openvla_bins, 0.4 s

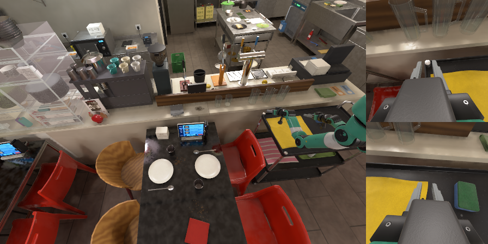R 1105 -61 1355, 1 -19 98, 100 -8 -2, 27. L 777 -101 1359, -2 -17 98, 100 -9 0, 26. Base. Camera 2026, -7 -62 -78

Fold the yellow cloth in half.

120 122 138 114 130 128 85 141 150 140 117 131 131 84 128 128 128
